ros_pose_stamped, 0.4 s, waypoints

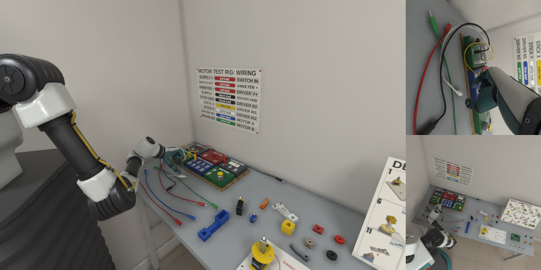R 357 -453 55, -17 -52 -84, 95 -32 1, 18, tips 15 24 124, 15 70 125, 7 43 75, -10 40 66, -21 39 60. Base. Camera -459 -511 580, 91 -7 -41, -11 -99 -7
pose: {position: {x: 0.3568, y: -0.4526, z: 0.0548}, orientation: {x: 0.781, y: 0.557, z: -0.230, w: 0.168}}
gripper: {position: 0.0179}
thumb: {thumb_x: 0.0150, thumb_y: 0.0236, thumb_z: 0.1244}
index: {index_x: 0.0153, index_y: 0.0698, index_z: 0.1252}
middle: {middle_x: 0.0065, middle_y: 0.0433, middle_z: 0.0745}
ring: {ring_x: -0.0099, ring_y: 0.0403, ring_z: 0.0661}
little: {little_x: -0.0213, little_y: 0.0388, little_z: 0.0596}
base: {forward: 0.0000, left: 0.0000, turn_left: 0.000}

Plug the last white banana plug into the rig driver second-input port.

pose: {position: {x: 0.3559, y: -0.4528, z: 0.0497}, orientation: {x: 0.773, y: 0.566, z: -0.230, w: 0.171}}
gripper: {position: 0.0177}
thumb: {thumb_x: 0.0151, thumb_y: 0.0247, thumb_z: 0.1244}
index: {index_x: 0.0152, index_y: 0.0693, index_z: 0.1251}
middle: {middle_x: 0.0065, middle_y: 0.0436, middle_z: 0.0741}
ring: {ring_x: -0.0099, ring_y: 0.0402, ring_z: 0.0655}
little: {little_x: -0.0213, little_y: 0.0392, little_z: 0.0591}
base: {forward: -0.0002, left: 0.0000, turn_left: 0.000}
